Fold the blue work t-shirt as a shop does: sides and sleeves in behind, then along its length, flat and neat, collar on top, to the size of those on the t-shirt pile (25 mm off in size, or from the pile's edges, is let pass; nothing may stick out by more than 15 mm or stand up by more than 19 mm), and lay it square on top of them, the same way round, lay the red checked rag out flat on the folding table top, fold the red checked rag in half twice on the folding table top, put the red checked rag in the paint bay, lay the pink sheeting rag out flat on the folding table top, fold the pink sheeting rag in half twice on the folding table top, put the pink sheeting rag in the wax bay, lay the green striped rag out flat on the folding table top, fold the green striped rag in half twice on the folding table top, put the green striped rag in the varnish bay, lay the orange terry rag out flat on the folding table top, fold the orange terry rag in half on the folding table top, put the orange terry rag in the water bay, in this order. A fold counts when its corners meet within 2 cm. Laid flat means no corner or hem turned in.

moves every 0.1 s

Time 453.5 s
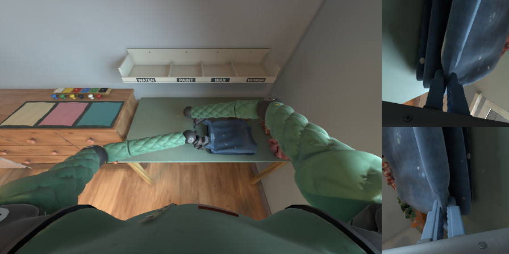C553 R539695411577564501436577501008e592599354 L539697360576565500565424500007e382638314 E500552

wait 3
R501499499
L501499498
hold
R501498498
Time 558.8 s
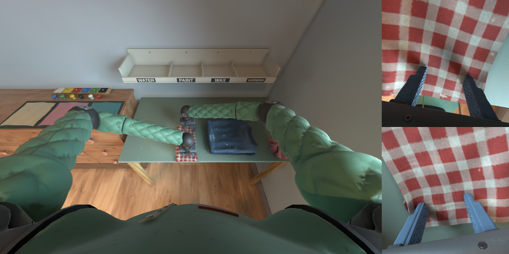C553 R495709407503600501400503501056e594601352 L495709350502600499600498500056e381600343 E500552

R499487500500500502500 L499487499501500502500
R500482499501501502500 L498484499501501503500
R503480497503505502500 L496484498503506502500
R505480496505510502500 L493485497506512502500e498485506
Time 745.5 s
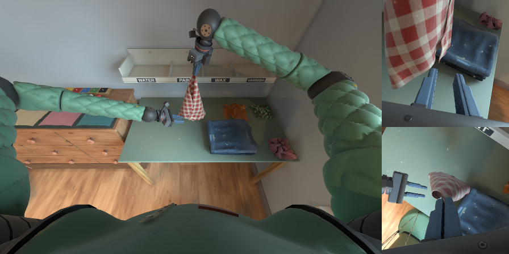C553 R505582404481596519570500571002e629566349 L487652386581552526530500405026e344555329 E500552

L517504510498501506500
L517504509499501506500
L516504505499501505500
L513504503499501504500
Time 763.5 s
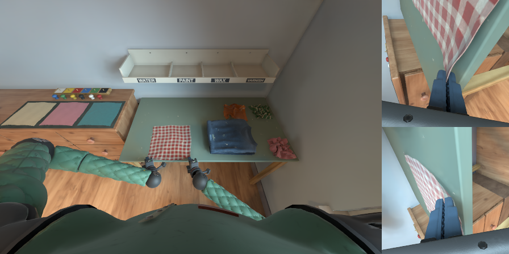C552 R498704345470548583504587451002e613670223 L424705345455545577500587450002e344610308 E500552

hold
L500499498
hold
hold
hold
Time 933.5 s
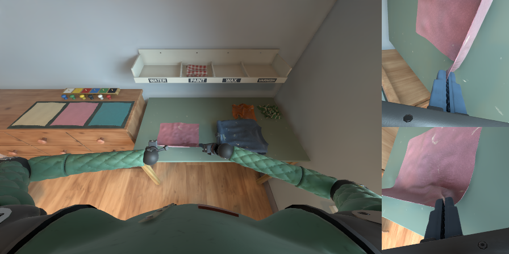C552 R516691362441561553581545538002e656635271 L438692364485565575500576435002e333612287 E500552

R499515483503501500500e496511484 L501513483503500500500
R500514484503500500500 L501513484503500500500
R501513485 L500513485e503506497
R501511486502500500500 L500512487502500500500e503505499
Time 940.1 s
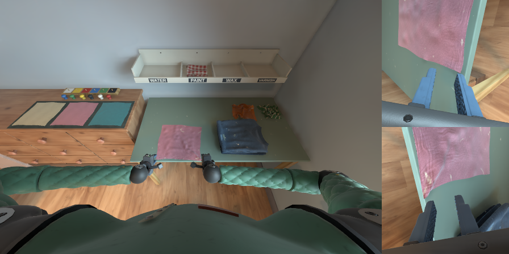C552 R519691339490571570494430571030e649636284 L441693340509571570491571430029e324603276 E500552

hold
hold
hold
hold
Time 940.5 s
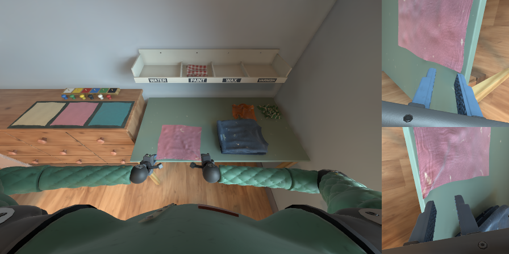C552 R519691340490571570492430571030e649636284 L441693340509571570491571430029e324603276 E500552

hold
hold
R501500500 L501498499
hold
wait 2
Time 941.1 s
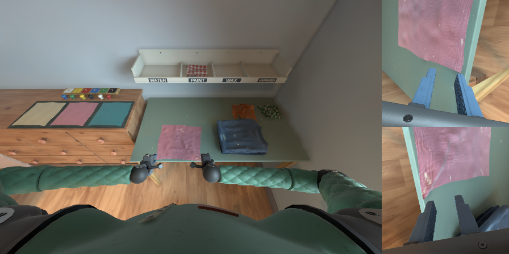C552 R519692340490571570492430571030e649636284 L441693340509571570491571430029e324603276 E500552

R498503506499500500496 L502502507498500500496
R494508513497500500487e491501514 L503506516497500500487
R491513520495500500500e487501519 L503511525495500500500
R490516525494500500492 L503514531494500500492
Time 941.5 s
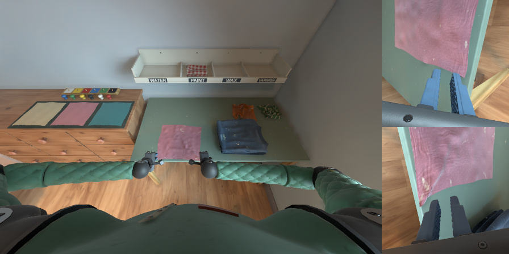C552 R516695345490574567492433574017e645637289 L442696347509574567491568427016e326604281 E500552

R490516523493500500500 L504514529493500500500e511501524
R492515518493500500493 L504513523493500500493e510500523
R495513511494500500500 L503511515494500500500
R498510506495500500500 L502510507495500500500
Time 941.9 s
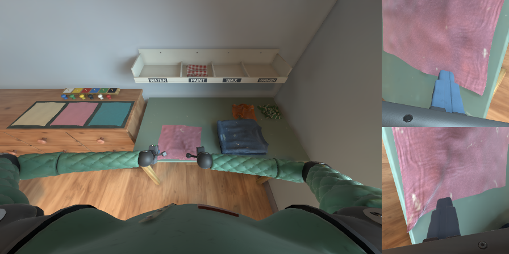C552 R513703353491580559492440580000e640638294 L443703356509580559491560420000e330605288 E500552

R499509502497500501500 L501509502497500500500
R500509500 L501509500
R501508500 L501508500
R501506501 L500506501
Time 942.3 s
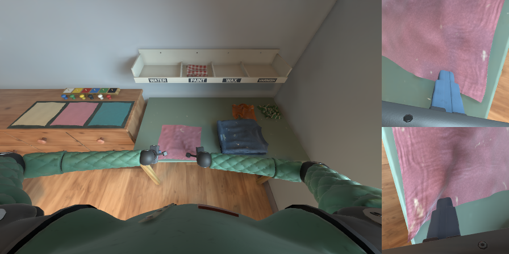C552 R512707355490582557492443581000e639639294 L443707358510582557491558419000e332606290 E500552

R501504500 L500504500
R501502499 L501502499
L501501499
hold
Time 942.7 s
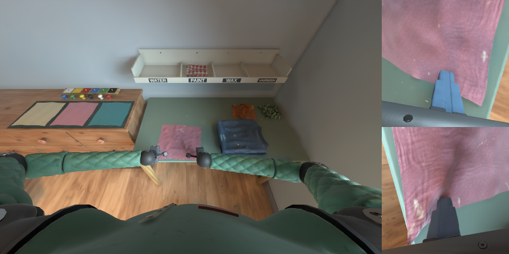C552 R512708355490582557492442581000e639640294 L443709358509581557491558419000e332607290 E500552

R501500499
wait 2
R501500497 L500499495
R502500495 L500499491
R502500494 L500499490
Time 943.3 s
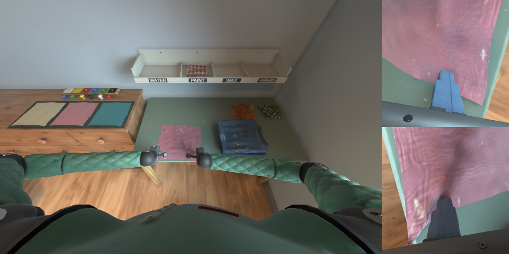C552 R512708354490582557492442581000e639640293 L443709357509581557491558419000e332607289 E500552

R502499494 L500499491
R502499493 L500499491
R501499493 L500499491
R501499494 L500499490
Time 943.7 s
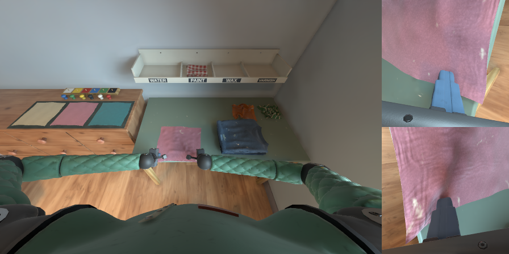C552 R513708352490582557492442581000e639640292 L443709353509581557491558419000e331607287 E500552

R501499494 L500499490
L500499494
R501500498
L501499499
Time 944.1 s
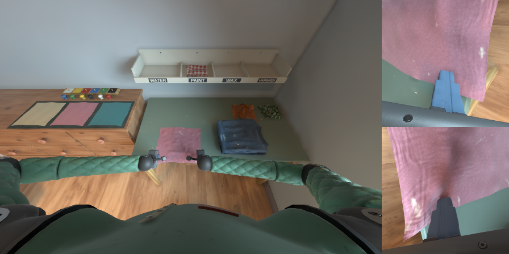C552 R513708350490582557492442581000e640640292 L442709351509581557491558419000e330607286 E500552

R501499499
L501498499
R501496499501500500500 L501495499501500500500
R500492499503500500500 L500491499503500500500
R500488497506500500500 L501488498506500500500e498498499
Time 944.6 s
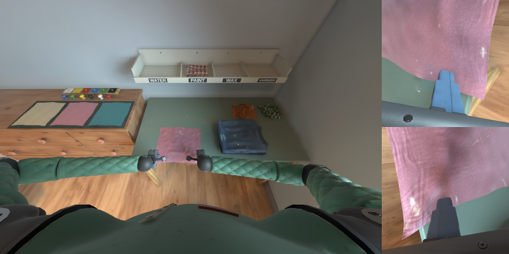C552 R513706350490580559492440580000e640640291 L442706350510580560491560421000e329607285 E500552

R501487494509500500514e502500498 L502487495509500500514
R502488485512500500510 L502488486512500500510
R502489477515500500514 L501490476514500501517
R502490469516500500500 L499492469516500501500
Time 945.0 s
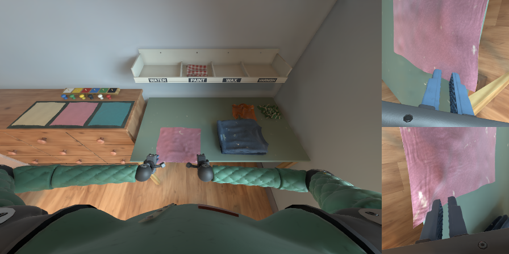C552 R513702343490567573492426567011e642641286 L442702343509567573491574433014e328608279 E500552

R502493466516500500515 L499493466517500500511
R502497472516500500500 L499497471516500500500
R503502478516500500508e498509484 L498502478516500500519e503512486
R503511484516500500500e495509486 L497511484516500500500
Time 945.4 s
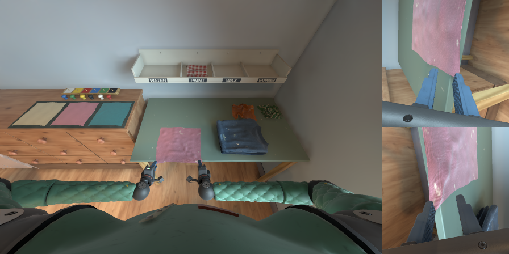C552 R514702332490548587492412548033e642646277 L441702333509548587491588453033e327614270 E500552

R503519488516500500503e492511486 L497519489516500500512
R502520492514500500500e491511489 L499520492514501500500
R502516496511500500500e491509495 L500515495512500500500
R501510499507500500500 L501508499508500500500
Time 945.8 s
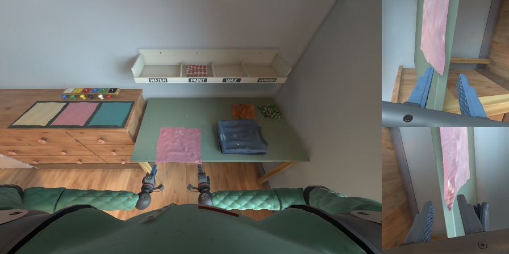C552 R514710330490531595492405530036e639650272 L441710330510530595491595471036e332622267 E500552

R500506500505500500500 L500505501504500501500
hold
R501500500
hold
hold
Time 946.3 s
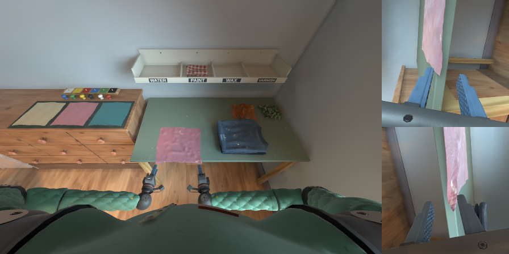C552 R514711330490528595492404527036e638651271 L440711331510528595490596473036e333623267 E500552

R503498505 L501498506
R505498512 L502498512
R505498515 L502498515
R505498514 L502498514
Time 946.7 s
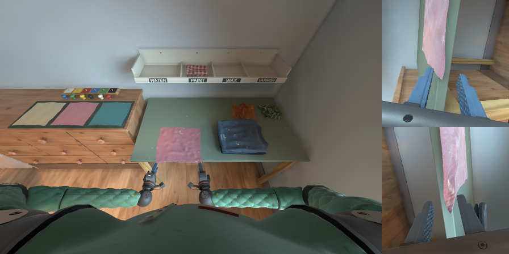C552 R516711335490528595492404527036e639650273 L441711335510528595490596473036e333623268 E500552

R505498514 L502497513
R504498513500500500492 L502497512501500500492
R502498507e500497507 L501498507
R501498502500500500485e499498506 L501498502500500500484
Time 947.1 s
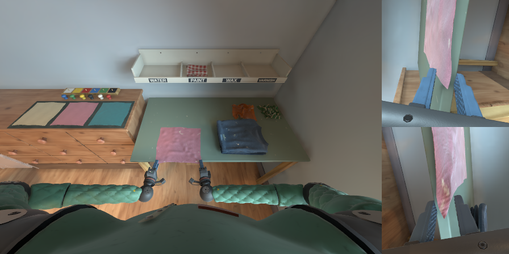C552 R517710340490528595492404528028e639649275 L441710340510528596490596473028e334624270 E500552

R501497500 L500497500
R501497499500500501493 L500497500500500500493
R501497500 L501497500
R500497500500500500494 L501496500500500500495
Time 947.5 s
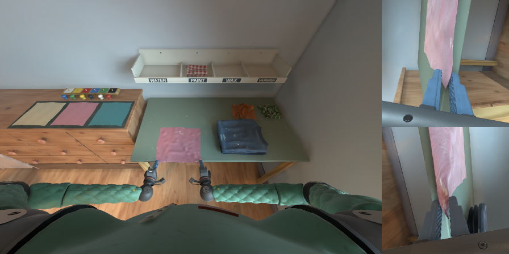C552 R517710340490528595492404528013e640648275 L441710341510528596490596473013e334623270 E500552

R500497501 L501496501
R500497501500500500495 L501497501500500500494
L501497501
R501498500
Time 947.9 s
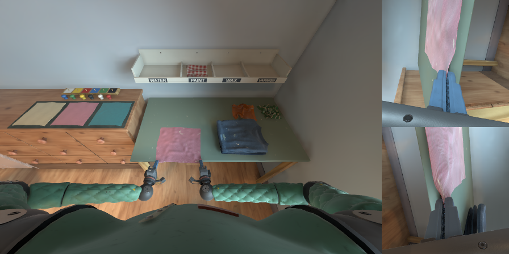C552 R517709341490529595492404528002e640648276 L441709341510528595491596473002e334623270 E500552

L501497500
hold
hold
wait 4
R501498499
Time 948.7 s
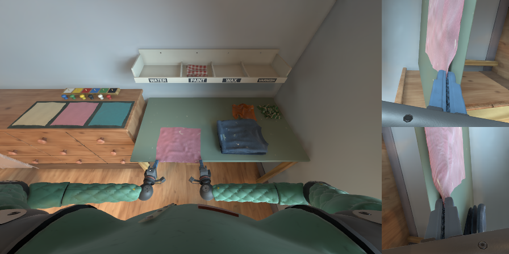C552 R517709341490529595492404528002e640648276 L441708341510528595491596473002e334623270 E500552

hold
hold
hold
R500498500497500500500 L501497500497500500500
R500496501493500500500 L501494501493500500500
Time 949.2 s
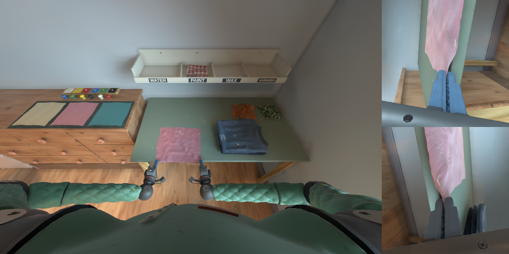C552 R517708341490530595492405529002e640648276 L441708341510530595491595471002e333622270 E500552

R501492502488500500500 L500491503488500500500e493485509
R501490503485500500500 L501490503485500500500
R501488504484500500500 L501489503484500500500
R501488504484500500500e506488516 L501488503484500500500
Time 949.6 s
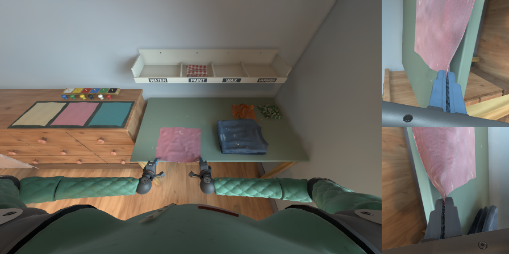C552 R517705343491549587492413549002e643644279 L441705343510549587491587452002e329615273 E500552

R501488503484500500500e505487517 L501487504484500500500
R501486504484500500500e504487518 L500486504483500500500
R501486503483500500500 L501485505483500500500
R501486504483500500500 L500485506484500500500
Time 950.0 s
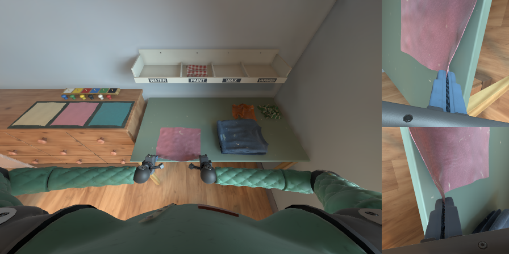C552 R517700344491569572492427568002e645639286 L441699345510568572491573432002e326607278 E500552

R501482507484500500500 L500483508484500500500
R500481509484500500500 L501482509484500500500
R500480511484500501500 L501481510484500500500
R500480512484500500500 L500480512484500500500
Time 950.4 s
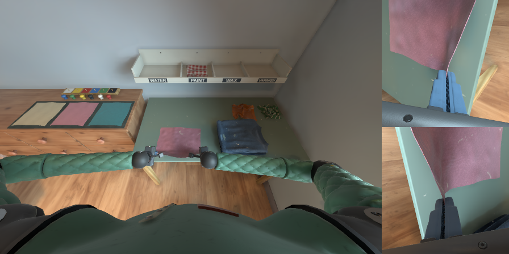C552 R517692348490584554492446584002e646633294 L441692349510583554491555417002e325598284 E500552

R501480513484500500500 L500481514484500500500e502478526
R501483514485500500500 L500484515484500500500e505481527
R501485516485500500500 L501484517485500500500e506486524
R501486518486500500500e493486525 L501485518486500500500
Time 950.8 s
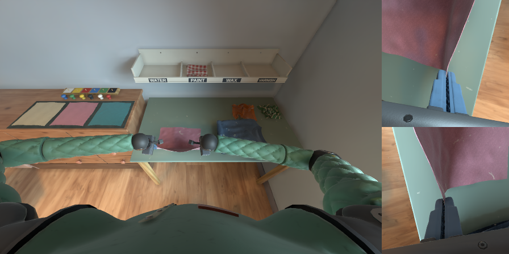C552 R517684354490594532492467594002e644627303 L441685356510594533491534406002e326590293 E500552

R501487520487500500500 L501486520486500500500
R501488522487500500500 L501488523486500500500
R500491523486500500500 L501491524486500501500
R501494523487500500500 L501494523487500501500
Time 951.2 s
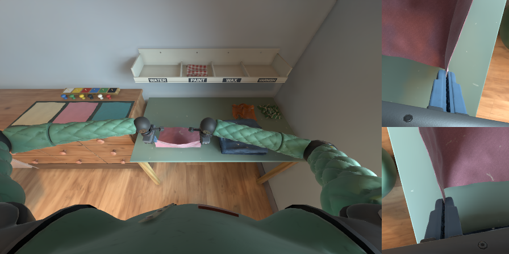C552 R517680364491599512492487599002e641622312 L441680366510599513491514401002e330586303 E500552

R501497523488500500500 L501496523488500500500
R501499523488500501500 L501499523488500500500
R501502523488500501500 L500502523488500500500
R501503524488500500500 L501503524488500500500
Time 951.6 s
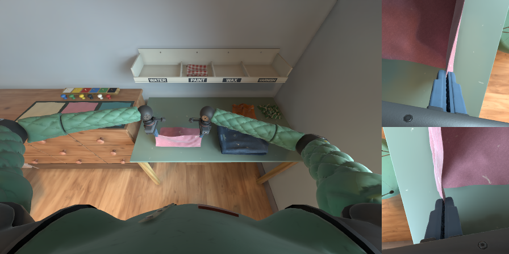C553 R517680375490599494492505599002e635620319 L441680376510599494491495401002e336586312 E500552

R501504522488500500500 L501504524489500500500
R501504521489500500500 L501505522489500501500e525505527
R501506518490500500500 L501506519489500501500
R500507517490500500500 L501506518490500500500
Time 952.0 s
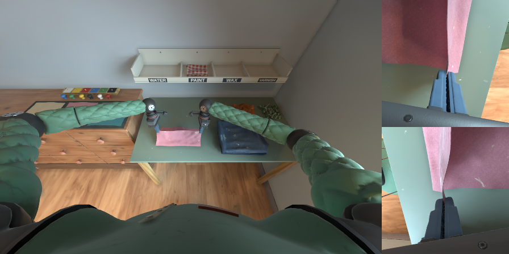C553 R517683384490597476491523597002e627620325 L441683386509597477491477403002e345588321 E500552

R501510516491500500500 L500509517491500500500
R501511515491500500500 L499511516491500500500
R501513514491500500500 L500512515491500500500
R500513514492500500500 L501512514491500500500
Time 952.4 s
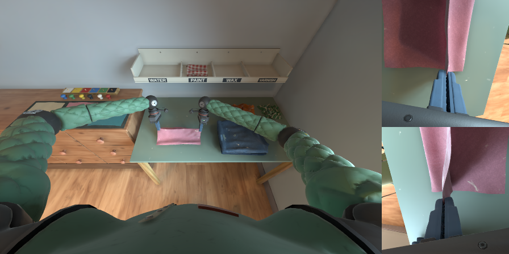C553 R517688391490592462491537593002e619622329 L440688394510592463491464407002e353592327 E500552

R501513513493500499500 L501512514493500501500
R502512512494500500500 L500511514495500501500
R502511510495500500500 L500511512495500500500
R501511508496500500500 L501511510495500500500
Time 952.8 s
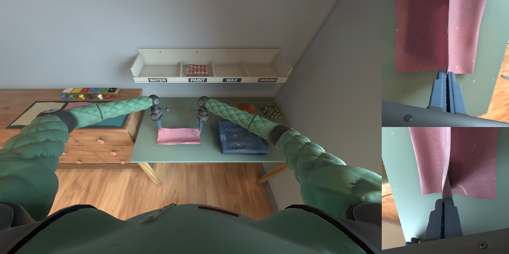C553 R517694397490588453491546588002e611623332 L440694400510588454491455411002e362596332 E500552

R500509506496500500500 L501509507496500501500
R501506504497500500500 L501506505
R502502502 L500502502499500500500e515503509
hold
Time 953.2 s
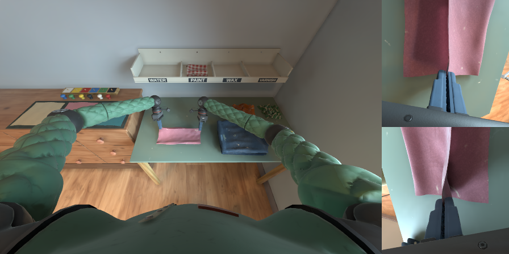C553 R517697399490586449492550586002e607624333 L440698402510586450491451414002e367598335 E500552

hold
hold
hold
R501502501499500500500 L501501502499500500500
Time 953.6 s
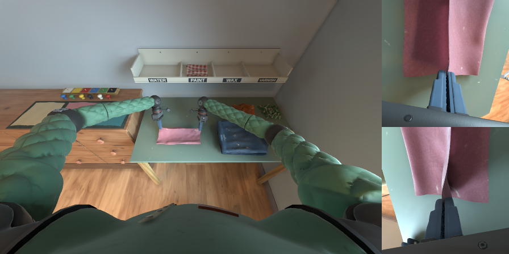C553 R517697399490586450492550586002e607624334 L440698403510586450491451414002e367598335 E500552

R501504504498500500500 L501504504498500500500
R501507506497500500500 L501507507497500501500
R502508508496500500500 L501508509497500501500
R502508508496500500500 L501508508496500500500
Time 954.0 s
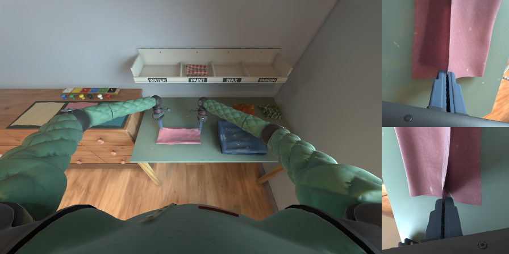C553 R517701402490583445492554584002e602624335 L440701406510584446491447416002e373600338 E500552

R502506507497500500500 L501506507496500500500
R502506505497500500500 L501506506497500500500
R501505505497500500500 L501505504497500500500
R501504504497500500500 L501504503496500500500
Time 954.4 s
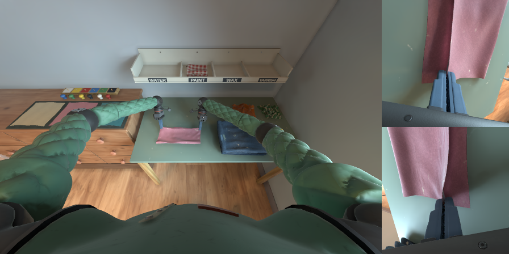C553 R517704405490580441491558581002e596624337 L440705409510580441491442419002e380603340 E500552

R501502503497500500514 L501502503497500501515
R500498502497500500509 L501499502498500501509
R500495502499500500516 L501496501499500500516
R501495502 L500494502
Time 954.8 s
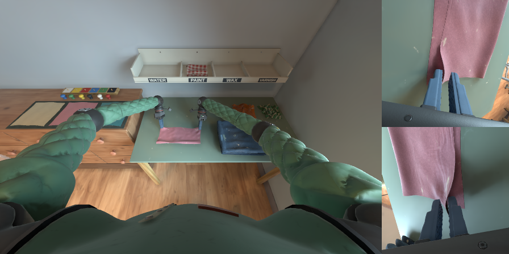C553 R517705407490578438492561579011e592624339 L441705410510578438491439421012e384604341 E500552

R501496504501500500509 L500494505501500500508
R500496509 L501496510
R500497514501500500503 L500497514501500501503
R500497515502500500500e475489513 L500497515502500501500
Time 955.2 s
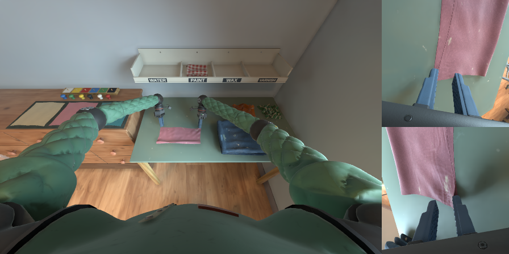C553 R517704411490578439492561579023e589622341 L440704415510579439491440421023e387604344 E500552

R501496514504500500505e482490511 L501496514505500500505
R501493513509500500500e493493507 L500492513509500500500
R500491511513500500505e503495503 L500489511513500500505
R501488509515500500500e510495501 L500487508515500500500
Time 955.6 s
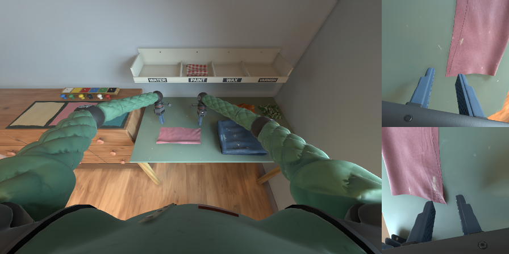C553 R517702417490585449492551586033e592619342 L440702421510586449491450414033e384600343 E500552

R501488504515500500504e513497498 L501489503514500500504e487491498
R500488501515500500500e516498496 L502488500514500500500
R499488497515500500505e517499495 L504487497515500500505
R497488493514500500500e517500493 L505488494515500500500
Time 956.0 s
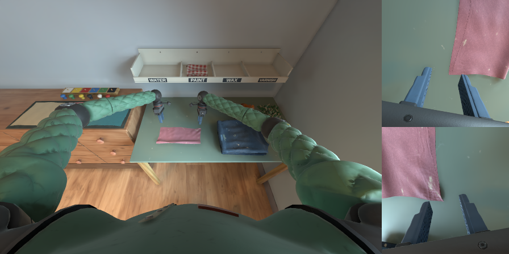C553 R517697418491595469492530595042e604617339 L441697422510595470491470405042e372595339 E500552

R496488490514500501509e516501492 L505488491514500500509
R496490487513500501500e516502491 L505489487513500500500
R496491483511500500510e513503492 L506490484511500500510
R495491478509500500500e513504491 L508491478509500500500
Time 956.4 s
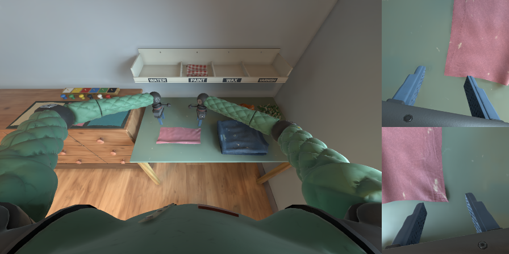C553 R515693413490599488492511599061e614618335 L443693417509599488491489401061e361591334 E500552

R494492474508500501505e513504490 L508491473509500500505
R494494475507500501500 L507493474507500500500
R496495481505500500500 L506495480504500500500
R499498489 L504498489502500500500
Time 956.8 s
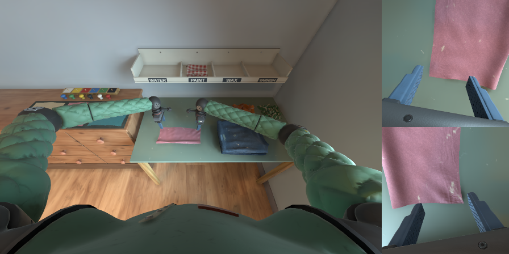C553 R512690403490600499492500600066e621619330 L446690407509600499491500400066e353590328 E500552

L502499496
hold
hold
hold
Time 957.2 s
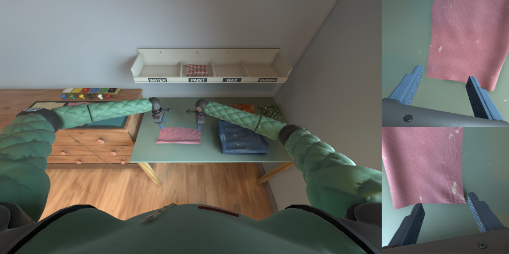C553 R512691403490600499492500600066e621619330 L446691406509600500491500400066e353590327 E500552

hold
R501497498 L501497499
R501497498 L501497499
hold
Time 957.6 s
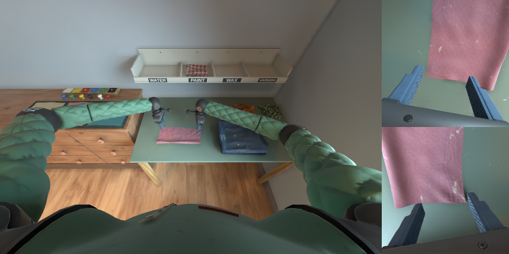C553 R512690402490600499492500600066e621619330 L446690407509600500491500400066e353590328 E500552

hold
R499504496500502499504 L501505493500499501504
R498511492500504497512 L502512487500498503512
R498518489500506494500 L501518483500496506500
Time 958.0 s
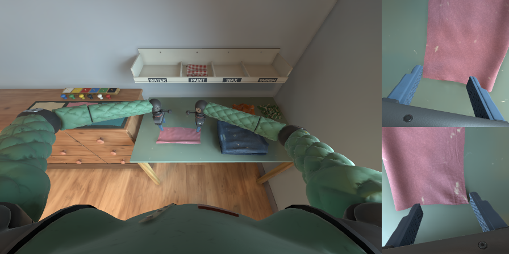C553 R511693401492600499495500600078e620620330 L446693404507600499493500400077e353591327 E500552

R498522489500507493500 L501521483500495507503
R498524491500505495500 L502523487500496505500
R500521495500503497500 L502521493500498503500
R501518497 L501518496
